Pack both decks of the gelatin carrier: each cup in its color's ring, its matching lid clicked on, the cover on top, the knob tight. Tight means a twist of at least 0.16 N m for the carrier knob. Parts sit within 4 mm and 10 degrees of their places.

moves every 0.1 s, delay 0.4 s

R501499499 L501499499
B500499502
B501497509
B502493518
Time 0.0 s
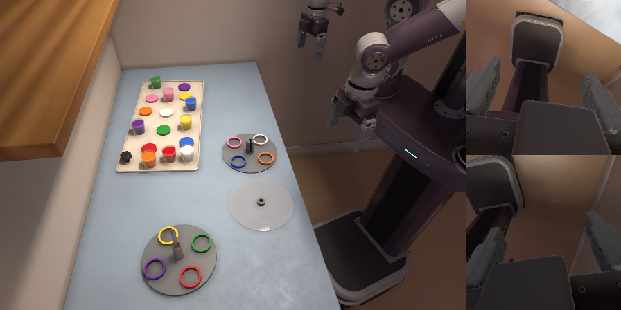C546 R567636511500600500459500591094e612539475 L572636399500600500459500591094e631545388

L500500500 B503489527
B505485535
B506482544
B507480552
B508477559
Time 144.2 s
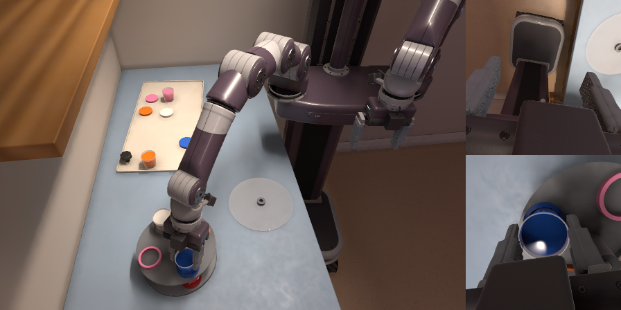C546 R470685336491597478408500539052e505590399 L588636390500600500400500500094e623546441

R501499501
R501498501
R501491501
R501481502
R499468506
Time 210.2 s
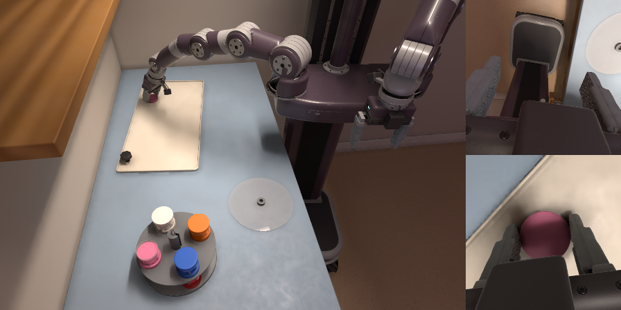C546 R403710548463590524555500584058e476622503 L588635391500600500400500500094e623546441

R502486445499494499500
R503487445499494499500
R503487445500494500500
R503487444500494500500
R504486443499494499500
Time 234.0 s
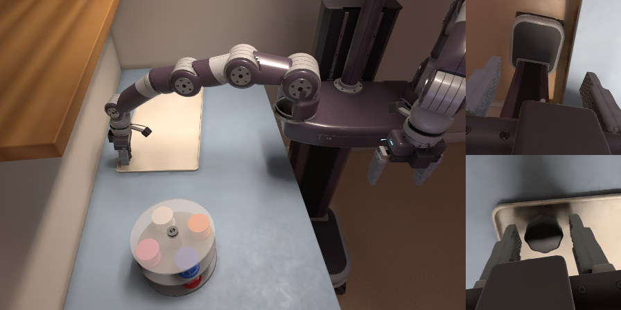C546 R400708449488599498488500599058e468618443 L590636362500600500400500501094e625546412

R502497500
R503490498
R505482494
R513476481
R521473468
R527473459
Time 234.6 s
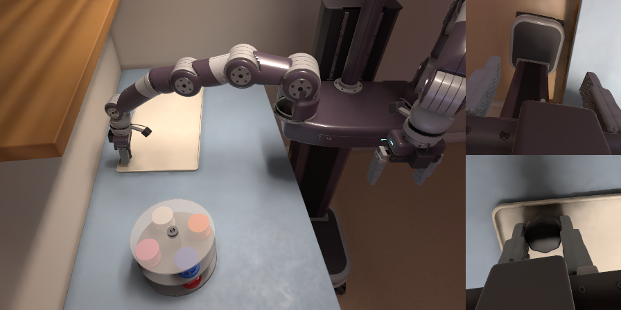C546 R400707449488599498488500599038e468616443 L590636362500600500400500501094e625546412

R529474455
R530475454
R531476455
R531478455
R530479454
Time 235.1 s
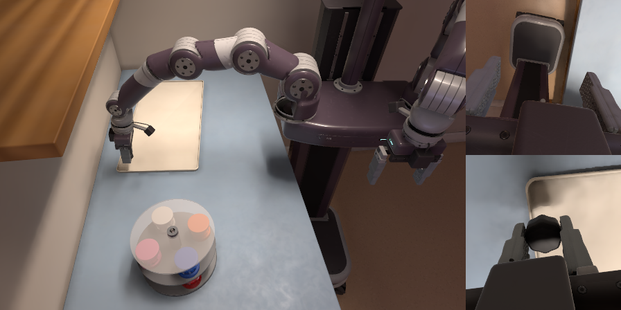C546 R408696435487599499488500599038e472594434 L591636362500600500400500501094e625546412

R529478453
R528477453
R529477453
R529478454
R530478454
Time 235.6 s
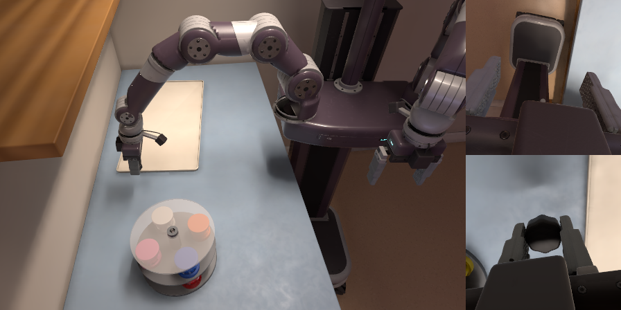C546 R425683409487599499488500599038e482578421 L590636362500600500400500501094e625546412

R532478454
R533477454
R533477454
R531478453
R529479453
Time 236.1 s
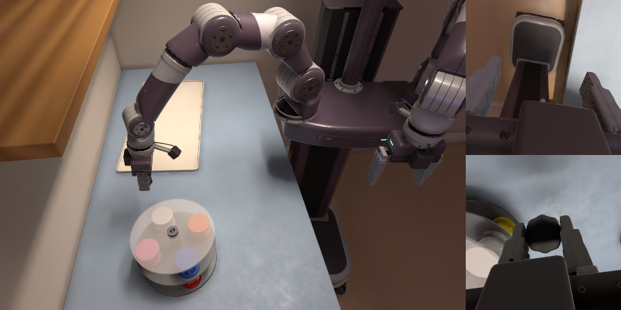C546 R440672385487599499488500599038e494568409 L590636362500600500400500501094e625546412

R527484456
R524489461
R518498472
R511504484
R505504494
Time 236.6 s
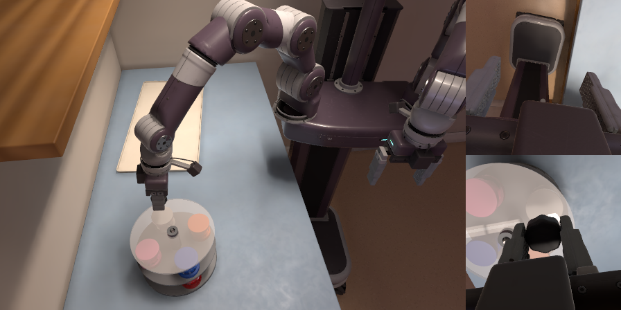C546 R455662361487599499488500599038e505563398 L590636361500600500400500501094e625546412

hold
hold
R501499501
hold
hold
